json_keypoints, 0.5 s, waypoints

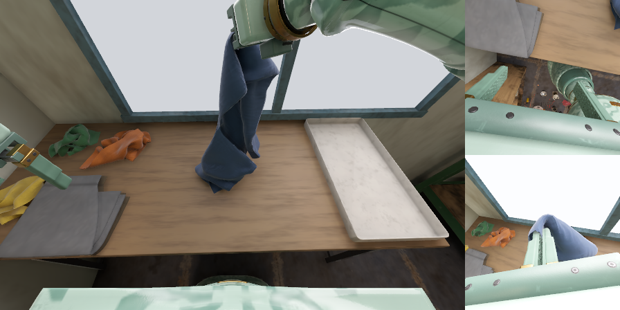R 507 -18 1250, 78 39 -49, 45 -89 1, 3. L 285 350 1112, 0 0 -100, 0 -100 0, 110. Base. Head 0 52. Camera 141 0 1369, 62 0 -79, 0 -100 0
{"right": {"points": [414.0, -64.3, 1309.5, 502.3, -7.6, 1250.2, 512.6, -28.0, 1250.4]}, "left": {"points": [285.2, 349.8, 1232.0, 285.1, 284.8, 1112.0, 285.0, 414.8, 1112.0]}, "base": [0.0, 0.0, 0.000], "head": [0.000, 0.907]}

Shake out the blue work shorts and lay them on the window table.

{"right": {"points": [410.6, -64.7, 1395.4, 512.6, -7.7, 1366.2, 520.9, -26.1, 1366.3]}, "left": {"points": [284.8, 350.3, 1232.2, 284.9, 285.3, 1112.2, 284.7, 415.3, 1112.2]}, "base": [0.2, 0.5, 0.001]}
